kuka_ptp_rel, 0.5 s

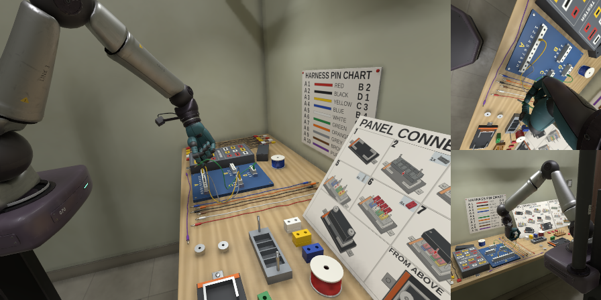R joints -3 39 35 99 -54 63 -11, 483 108 142, -1 -84 -55, 35 51 -79, 0, tips 18 37 106, 19 53 108, 6 45 63, -10 43 56, -22 42 51. Torso joints 664. Base. Camera 482 -495 405, 13 93 -35, 98 -18 -12

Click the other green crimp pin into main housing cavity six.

PTP_REL {A1 -10.94, A2 0.16, A3 -4.67, A4 0.47, A5 -7.79, A6 3.98, A7 28.12}
